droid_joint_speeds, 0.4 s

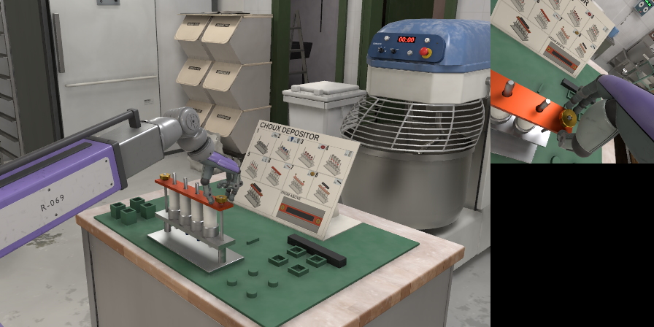R joints -12 99 95 -14 -66 25, 714 119 1100, -2 1 -100, 98 -18 -2, 37, tips 15 22 122, 24 73 123, 6 73 123, -8 31 76, -18 32 67. Torso joints 712. Base. Camera -36 -784 1550, 65 70 -30, 74 -68 0

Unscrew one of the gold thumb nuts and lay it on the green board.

[-0.24, -0.04, 0.172, -0.75, -1.11, 2.07, 0.61, 0.000, 0.000, 0.000, 0.000, 0.000, 0.000, 0.000, 0.000, 0.000, 0.000, 0.000, 0.000, 0.001, 0.001, 0.009, 0.000, 0.000, 0.000, 0.000]
